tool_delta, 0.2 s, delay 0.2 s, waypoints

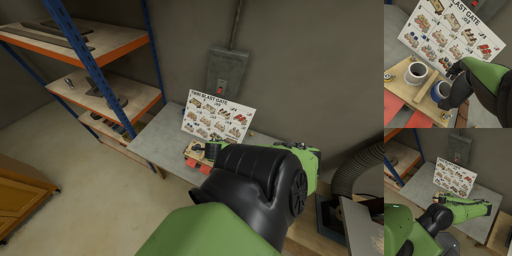R 112 646 348, 2 100 0, 38 -1 93, 65, tips 15 6 124, 24 87 126, 6 87 125, -10 40 66. Base. Head -49 52. Camera 773, 0 78 62, 100 0 0

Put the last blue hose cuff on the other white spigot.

R499500467500500500501t500500500i500501500m500500500r500500500 B500500501
